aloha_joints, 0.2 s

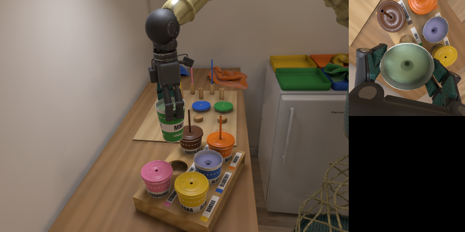R joints 132 -6 45 81 -32 -62 26, 743 207 1082, 0 0 -100, -47 88 0, 85. Torso joints 633. Camera 555 854 1438, 23 -84 -49, -97 -22 -8
[2.310, -0.113, 0.793, 1.415, -0.565, -1.091, 0.455, 0.76, 0.633]

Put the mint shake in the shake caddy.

[2.287, -0.126, 0.772, 1.431, -0.573, -1.044, 0.462, 0.71, 0.633]
